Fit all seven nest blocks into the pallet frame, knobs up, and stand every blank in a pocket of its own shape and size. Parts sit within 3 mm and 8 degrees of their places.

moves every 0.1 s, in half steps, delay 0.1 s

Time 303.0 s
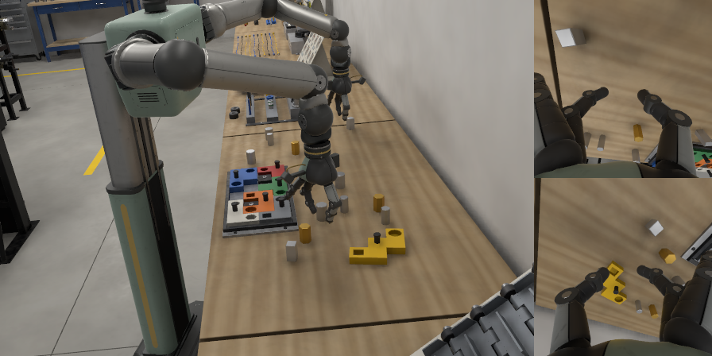C525 R520658525500600500444500583040t500470645i523602629m500528646r477599633e455559502 L561671738499600499522499402042t500531645i523397629m500471646r477397629e497568756

L532494567502484498500
L529494560502484500500
L523496552502484500500
L518498543502486498500
L513498535500492498500
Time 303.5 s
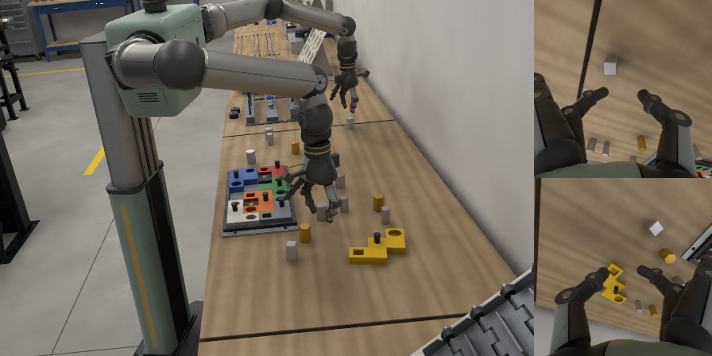C525 R520658525500600500444500583040t500470645i523602629m500528646r477599633e455559502 L569670754500600500536500407042t500531645i523397629m500471646r477397629e500569753

L509498529500496500500
L508498521
L505498512
L501496506
hold
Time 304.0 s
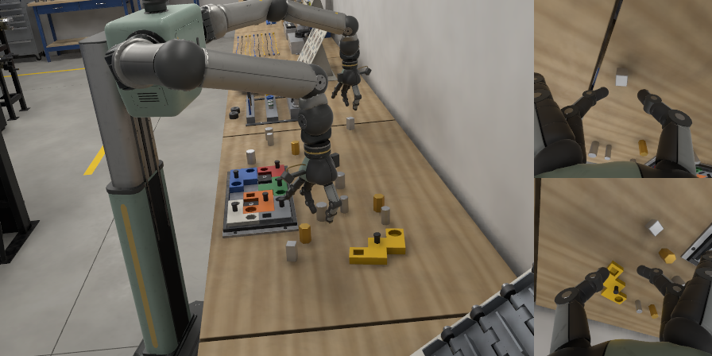C525 R520658526500600500444500583040t500470645i523602629m500528646r477599633e455559502 L572670759499600500538500407042t500531645i523397629m500471646r477397629e503570750

L496498500
L496498500500498500500
hold
hold
hold
L496498496
